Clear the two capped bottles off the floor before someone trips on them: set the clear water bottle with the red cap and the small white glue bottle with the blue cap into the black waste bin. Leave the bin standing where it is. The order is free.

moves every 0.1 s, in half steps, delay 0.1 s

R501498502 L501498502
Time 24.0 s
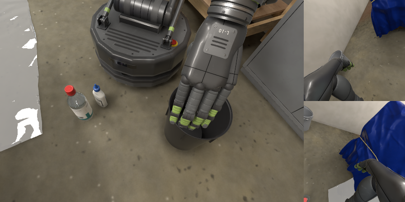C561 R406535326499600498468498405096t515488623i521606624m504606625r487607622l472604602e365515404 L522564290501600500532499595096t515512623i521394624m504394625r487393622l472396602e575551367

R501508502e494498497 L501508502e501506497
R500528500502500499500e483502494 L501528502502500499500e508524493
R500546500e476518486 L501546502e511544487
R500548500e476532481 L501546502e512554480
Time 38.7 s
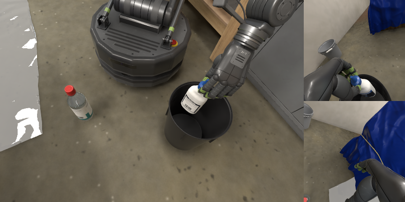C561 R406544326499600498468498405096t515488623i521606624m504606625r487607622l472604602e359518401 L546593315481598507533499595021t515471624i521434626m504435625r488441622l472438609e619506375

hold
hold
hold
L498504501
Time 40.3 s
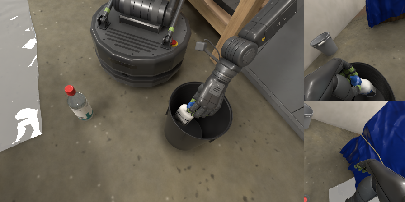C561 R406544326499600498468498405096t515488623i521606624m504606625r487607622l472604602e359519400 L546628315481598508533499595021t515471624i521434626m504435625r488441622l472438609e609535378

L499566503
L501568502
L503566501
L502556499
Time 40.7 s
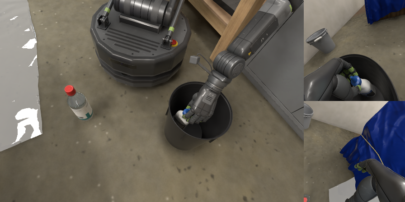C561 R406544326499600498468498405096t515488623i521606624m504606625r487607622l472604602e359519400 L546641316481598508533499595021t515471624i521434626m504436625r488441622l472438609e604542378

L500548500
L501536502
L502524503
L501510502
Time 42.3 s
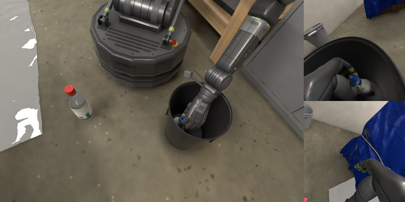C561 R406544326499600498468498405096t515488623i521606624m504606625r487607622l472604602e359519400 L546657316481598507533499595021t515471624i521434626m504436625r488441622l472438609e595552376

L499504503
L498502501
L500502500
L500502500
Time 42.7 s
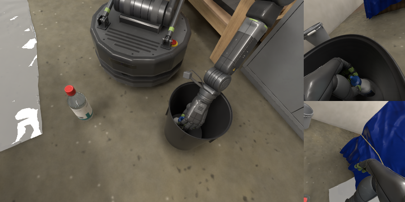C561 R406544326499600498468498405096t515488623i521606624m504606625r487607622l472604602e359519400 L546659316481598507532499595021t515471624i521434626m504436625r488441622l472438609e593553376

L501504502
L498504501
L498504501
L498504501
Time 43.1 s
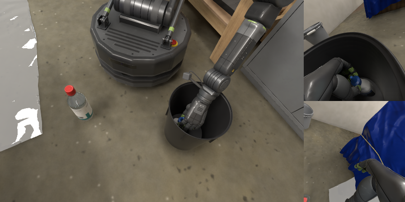C561 R406544326499600498468498405096t515488623i521606624m504606625r487607622l472604602e359519400 L546661316481598507532499595021t515471624i521434626m504436625r488441622l472438609e592554375

L500504500
L501504497
L501496502
hold
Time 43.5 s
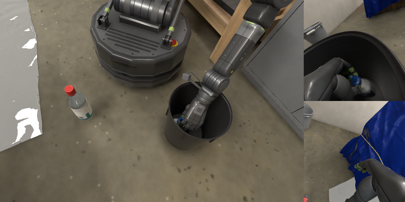C561 R406544326499600498468498405096t515488623i521606624m504606625r487607622l472604602e359518400 L545661316481598507532500595021t515471624i521434626m504436625r488441622l472438609e592554375

L501496502
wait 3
L500498500t501487497i499511497m501503499
Lt500497500i500502500m500501500
Lt500501500i500499500m500499500r500499500l500499500
Lt500501500i500498500m500498500r500498500l500498500
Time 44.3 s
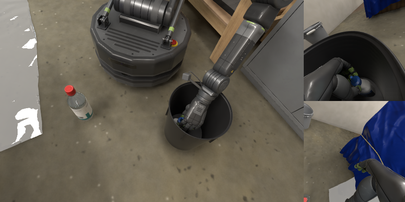C561 R406544326499600498468498405096t515488623i521606624m504606625r487607622l472604602e359519400 L545661316481598507532499595023t515473625i521434626m504436625r488441622l472438609e592554375

Lt500501500i500498500m500498500r500497500l500497500
Lt500502500i500498500m500497500r500497500l500497500
Lt500506499i500494499m500493500r500491500l500491500
Lt500513499i500490499m500488500r500485500l499485500
Lt500510500l500487500
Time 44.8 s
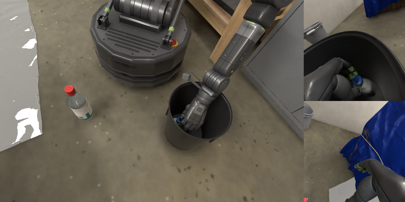C561 R406544326499600498468498405096t515488623i521606624m504606625r487607622l472604602e359519400 L546661316481598507532499595030t515476624i521430626m504432625r488436622l472433609e592554375

Lt500506500r500490500l501491500
hold
hold
hold
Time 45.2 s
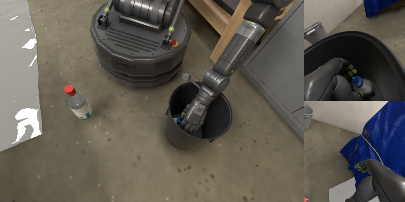C561 R406544326499600498468498405096t515488623i521606624m504606625r487607622l472604602e359519400 L546661316481598507532499595049t515485624i521421625m504421625r488421622l473419609e592554375

hold
L500490500
L500482500
L502470499
L503462501
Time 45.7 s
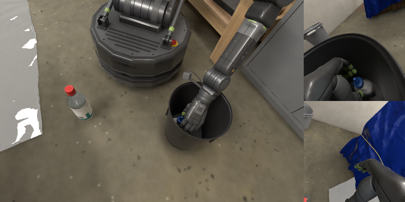C561 R406544326499600498468498405096t515488623i521606624m504606625r487607622l472604602e359519400 L546659316481598507532499595049t515486624i521421625m504421625r488421622l473419609e593554376

L503454501
L503446501
L501432502
L499420503
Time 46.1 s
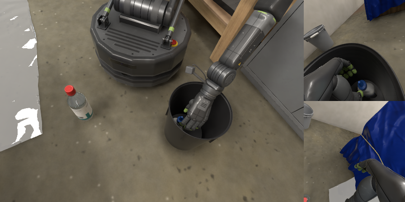C561 R406544326499600498468498405096t515488623i521606624m504606625r487607622l472604602e359519400 L546650316481598507532499595049t515486624i521421625m504421625r488421622l473419609e598549377

L498410501
L498406501
L497404504
L491404508
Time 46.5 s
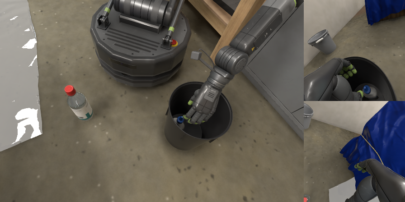C561 R406544326499600498468498405096t515488623i521606624m504606625r487607622l472604602e359519400 L546632316481598507532499595049t515486624i521421625m504421625r488421622l473419609e606539379

L478406506
L464414504
L442432507e502494487
L425452510500502500500
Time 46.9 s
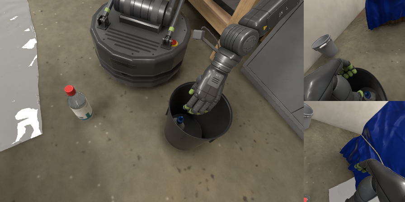C561 R406544326499600498468498405096t515488623i521606624m504606625r487607622l472604602e359519400 L539613317481598507532499595049t515486624i521421625m504421625r488421622l473419609e612529379

L411472513500504500500
L406484516499506498500m500499500r500499500l500499500
L406492516498510497500
L405494515495514496500t500501500i500499500
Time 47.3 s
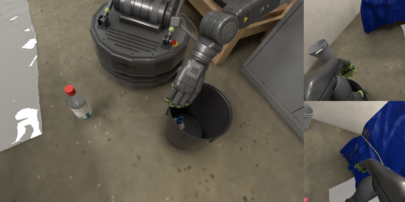C561 R406544326499600498468498405096t515488623i521606624m504606625r487607622l472604602e359519400 L523610320482598508535499594049t515486624i521421625m504421625r488421622l473419609e607538378

L404494513495516496500
L401496516495518496500i500498500m500499500r500499500l500499500
L402498518494518494500
L404500522494520494500t500501500m500498500r500498500l500498500
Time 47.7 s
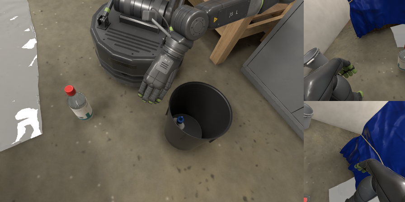C561 R406544326499600498468498405096t515488623i521606624m504606625r487607622l472604602e359519400 L504609322486599506545500589051t515486624i521420625m504420625r488420622l472418609e595552376

L405504523496522493500e426548475
L406506521496522493500t500502500i500499500r500498500e424542471
L407504518493522492500e423538472
L406502516494522494500i500498500m500499500l500499500
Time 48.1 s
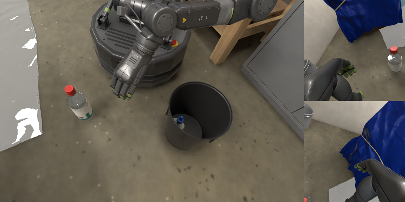C561 R406544326499600498468498405096t515488623i521606624m504606625r487607622l472604602e359518400 L485610326492600505558500582054t515488624i521419625m504419625r488418622l472416609e580562372

L404502517494522494500r500499500
L404504517494520494500t500502500i500498500m500498500r500499500l500498500
L403506520495518496500l500499500
L406508521497514495500r500499500l500499500
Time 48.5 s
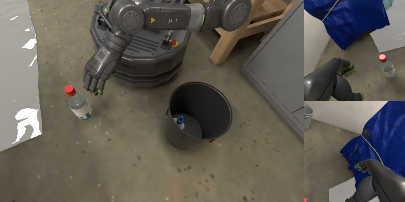C561 R406544326499600498468498405096t515488623i521606624m504606625r487607622l472604602e359518400 L466612329498600501569500572057t515489624i521417625m504417625r488417622l472414609e563569368

L406512521498512497500r500499500
L405516519496510497500e412508490
L416520518497506499500
L428522515
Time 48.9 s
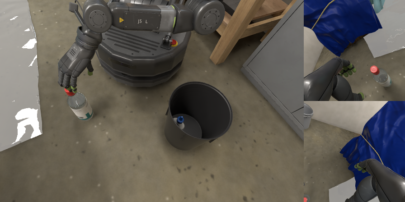C561 R406544326499600498468498405096t515488623i521606624m504606625r487607622l472604602e359518400 L447615333501600500575500566058t515490624i521417625m504417625r488416622l472414609e545572366

L441524513
L450526512
L464528509
L476528507
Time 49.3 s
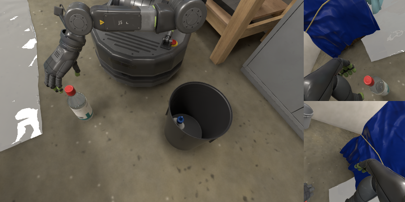C561 R406544326499600498468498405096t515488623i521606624m504606625r487607622l472604602e359518400 L435620335501600500575499566058t515490624i521417625m504417625r488416622l472414609e532572367

L487524505498502501500
L493518504
L497510502
hold
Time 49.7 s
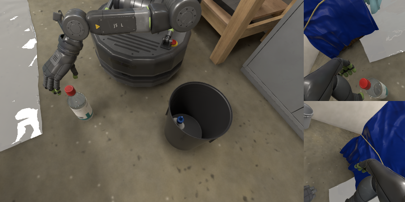C561 R406544326499600498468498405096t515488623i521606624m504606625r487607622l472604602e359518400 L432625336501600499576500565058t515490624i521417625m504417625r488416622l472414609e528572368

hold
hold
L501502502
L501506502l500501500
L501512502
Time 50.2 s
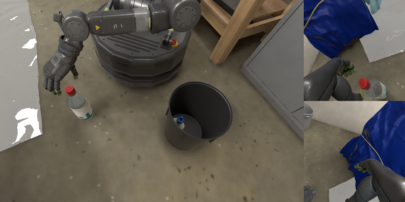C561 R406544326499600498468498405096t515488623i521606624m504606625r487607622l472604602e359518400 L432626336501600499576500565058t515490624i521417625m504417625r488416622l472414609e528572368

L500518500t500499500i500501500m500501500r500501500
L500524500
L498526501m500500501
L501530502m500501500
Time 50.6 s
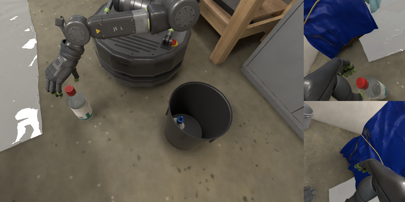C561 R406544326499600498468498405096t515488623i521606624m504606625r487607622l472604602e359518400 L432631336501600499576500565057t515489624i521417625m504417625r488417622l472415609e527572369

L503530501t500499500i500501500m501500500r500501500l500501500
L502526499m500501500
L502520499e495498491
L500514500m500501500e497498486
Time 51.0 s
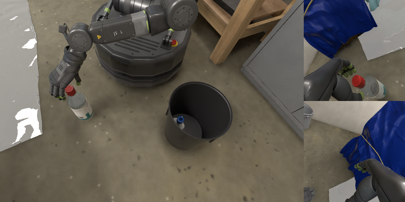C561 R406544326499600498468498405096t515488623i521606624m504606625r487607622l472604602e359518400 L432637336501600499576500565056t515489624i521418625m504418625r488417622l472416609e526572369

L503512501e498498485
hold
hold
hold
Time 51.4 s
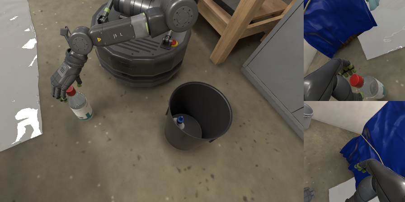C561 R406544326499600498468498405096t515488623i521606624m504606625r487607622l472604602e359519400 L432639336501600499576500565055t515489624i521418625m504418625r488418622l472416609e526571367

Lt500499500r500504500l500504500
Lt500492500i500504500m500502500
L500498500t500498500i500502500r500502500l500501500
Lt500494500i500503500r500501500l500501500
Lt501486498i500508499m500505499
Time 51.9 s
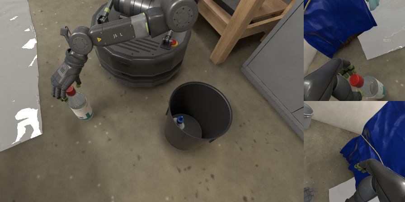C561 R406544326499600498468498405096t515488623i521606624m504606625r487607622l472604602e359519400 L432639336501600499576500565049t515484624i521421625m504420625r488421622l472419610e526571367

Lt500499500i500501500m500501500
Lt500492499i500505500m500504500r500506500l500506500
Lt499503501i500501501m500501501r500502500l500501500
Lt500498501i500504501m500504501r500505500l500504500
